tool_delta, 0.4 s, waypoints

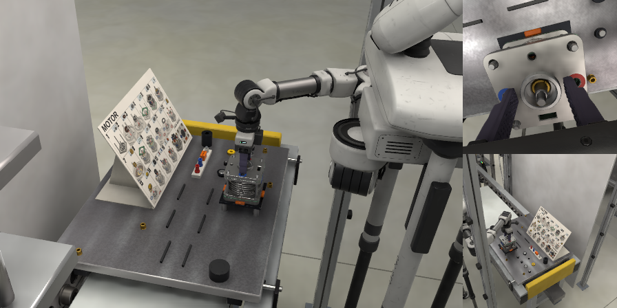R 68 815 1174, 0 100 0, 20 0 98, 56. Base. Camera 965, 2 56 83, 100 -3 0

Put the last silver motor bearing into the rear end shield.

R504532448500500493500 B500500500
